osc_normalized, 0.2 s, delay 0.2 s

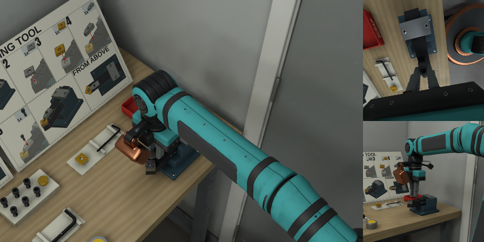R 468 -137 103, 0 -1 -100, -99 17 0, 17. Camera 47 561 1351, 27 -52 -81, -86 -51 5

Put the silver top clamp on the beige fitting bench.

[0.173, 0.082, -0.152, -0.117, 0.017, -0.011, 1.00]
